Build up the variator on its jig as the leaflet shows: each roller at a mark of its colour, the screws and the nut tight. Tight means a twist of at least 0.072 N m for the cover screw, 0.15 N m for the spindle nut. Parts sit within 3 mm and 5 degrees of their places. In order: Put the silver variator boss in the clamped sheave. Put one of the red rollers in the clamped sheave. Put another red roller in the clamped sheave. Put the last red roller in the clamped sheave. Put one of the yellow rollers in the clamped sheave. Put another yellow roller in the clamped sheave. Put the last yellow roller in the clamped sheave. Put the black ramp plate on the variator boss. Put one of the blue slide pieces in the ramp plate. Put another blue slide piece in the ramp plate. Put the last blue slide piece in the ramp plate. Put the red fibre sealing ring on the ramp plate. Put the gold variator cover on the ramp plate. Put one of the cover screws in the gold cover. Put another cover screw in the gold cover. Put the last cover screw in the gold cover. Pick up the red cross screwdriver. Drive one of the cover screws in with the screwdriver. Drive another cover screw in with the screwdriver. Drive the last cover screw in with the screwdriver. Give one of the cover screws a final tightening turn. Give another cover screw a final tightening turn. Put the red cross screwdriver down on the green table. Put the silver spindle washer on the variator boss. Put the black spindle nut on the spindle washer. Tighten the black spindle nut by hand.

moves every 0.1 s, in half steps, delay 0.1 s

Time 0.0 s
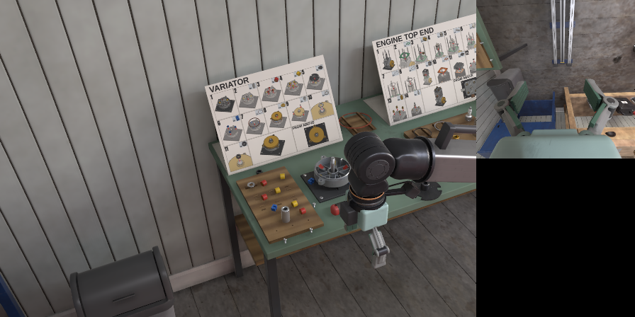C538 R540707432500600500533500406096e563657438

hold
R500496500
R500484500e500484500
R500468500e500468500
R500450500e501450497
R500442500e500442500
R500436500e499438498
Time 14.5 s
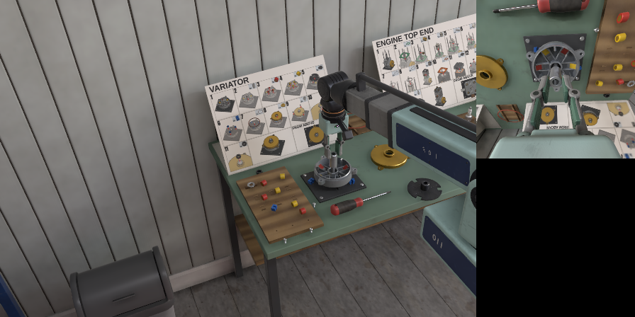C538 R544755570499600500406499467023e555693548

R503564501
R503552501
R503536501
R503524501
R503514501
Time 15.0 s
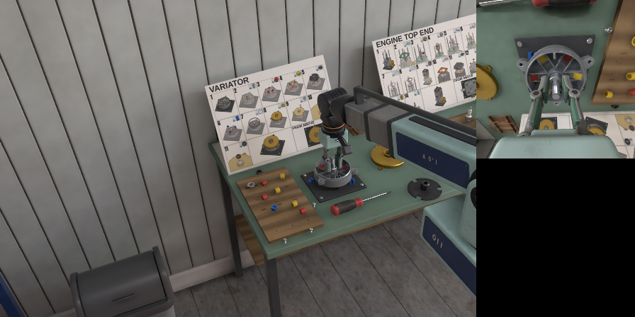C538 R544767570500600500406499467023e555703549

hold
hold
hold
R500500500500500500500
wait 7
R500500500500500500514
R500500500500500500507
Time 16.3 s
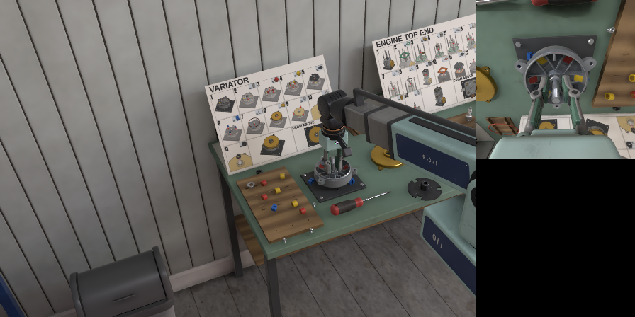C538 R544768570500600500406500467023e554705549

hold
hold
hold
hold
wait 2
R503490501
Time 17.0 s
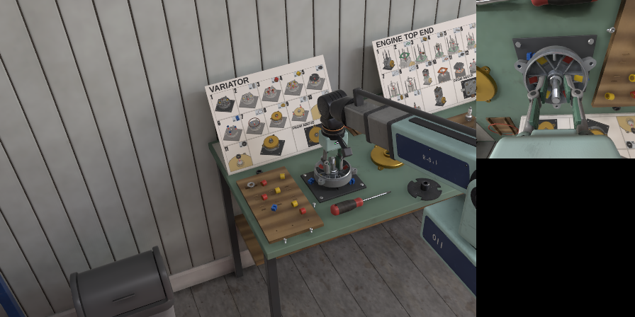C538 R544768570500600500406500467030e554705549

R503476501
R502448499
R498424496
R490398489
R480388477500498500500
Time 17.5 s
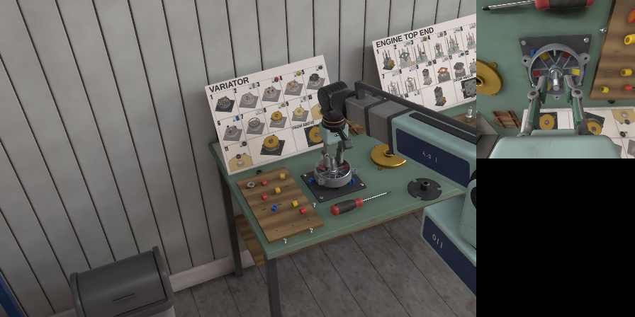C538 R544759570500600500406500467030e555699548

R459406451
R440442427499496498500
R427494413
R423538411500496500500
R427570413
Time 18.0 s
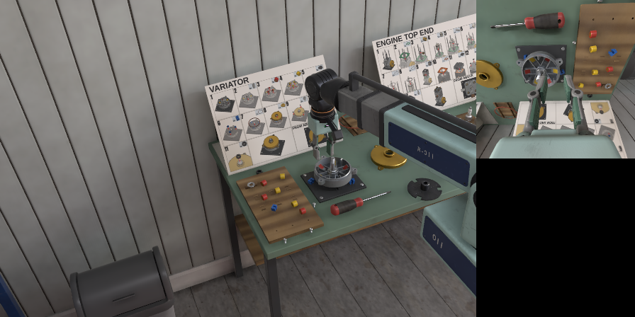C538 R533746558501600500406500465030e548685539

R431584418
R436590424500498500500
R443588432
R452574443
R463556456
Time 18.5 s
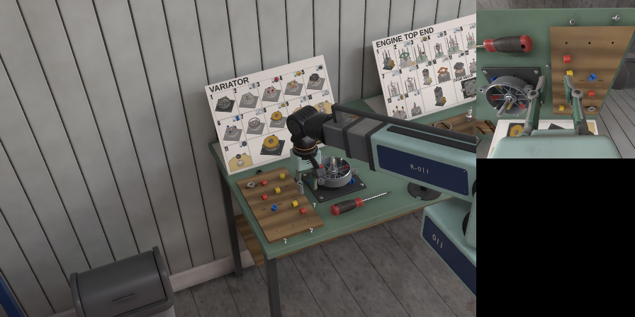C538 R520763541501600500407501464030e536699524

R478532473
R489516487
hold
hold
hold
R498510501498490501492
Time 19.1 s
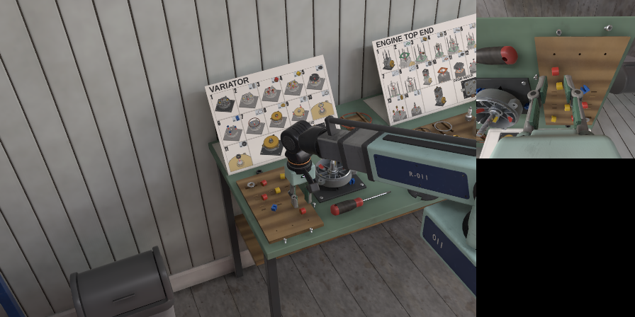C538 R516769537500600500407500464030e532705519

R498522501498480501500
R499528503
R501524502500488500500
R500518500
R500512500
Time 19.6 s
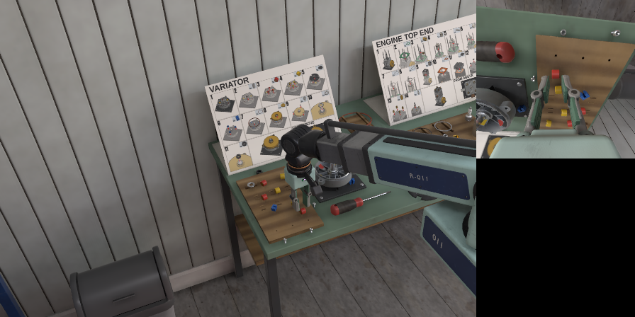C538 R516773537500600500411500455022e532709520

hold
hold
hold
R500500500500500500485
hold
hold
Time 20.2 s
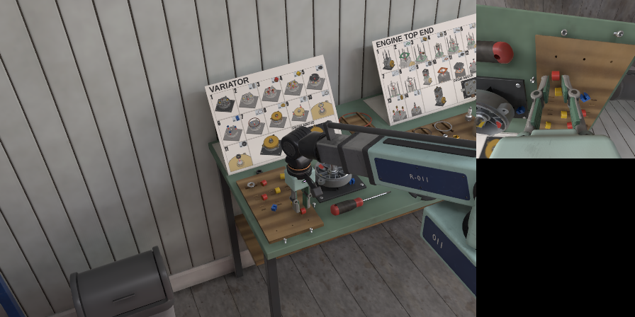C538 R516774537500600500411500455020e532710520

hold
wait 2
R500490500
R503480501500502500500
R516466514500508500500
R534456533500518500500
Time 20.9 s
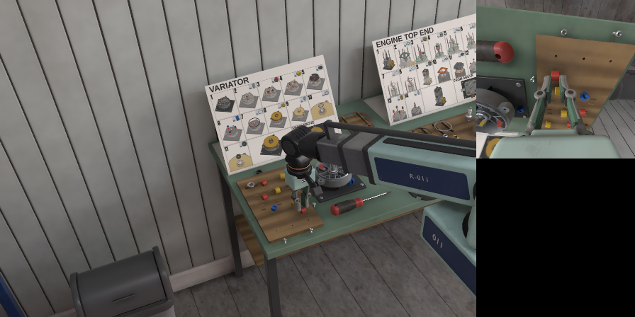C538 R516773537500600500411500455013e532709520

R556448555500536500500
R570444571500550500500
R582446582502562499500
R587454587502566499500
R587470587502562499500
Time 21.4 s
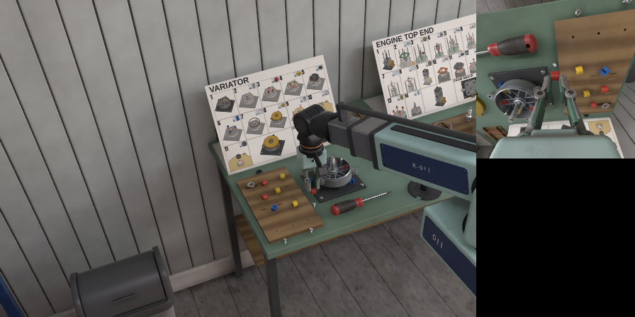C538 R527762548500600499402499479013e541700529

R581488579500554500500
R560512560499540498500
R539528539499526498500
R518528518501514497500
hold
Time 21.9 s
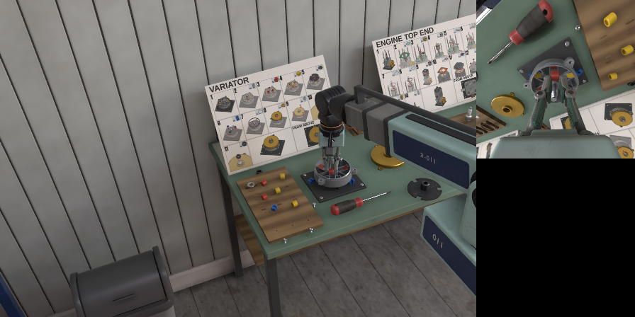C538 R542761563500600499401500516013e553699542

hold
hold
R500510500
R500520500
R500526500
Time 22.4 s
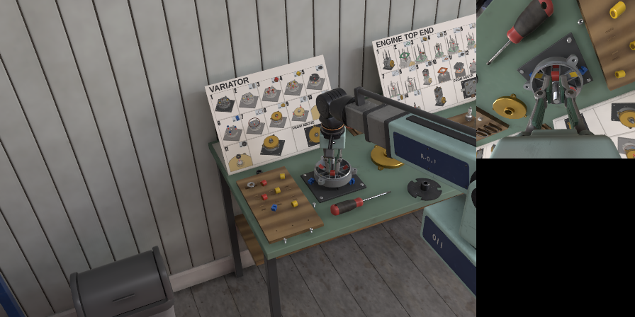C538 R543763564500600500402500519013e554701543

R498522501
hold
R500506500
hold
hold
